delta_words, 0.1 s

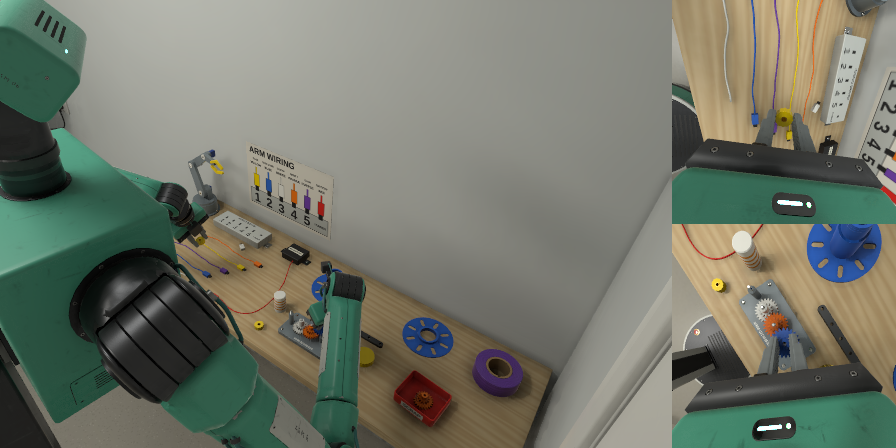R 13 886 790, -21 91 35, 85 0 52, 16. L -369 861 1083, 16 92 37, 64 -38 67, 25. Base. Camera 970, 3 59 81, 100 -5 0

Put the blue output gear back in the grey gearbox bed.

R left 1 down 4 cw 2 close 9 L right 0 close 12 B500500500
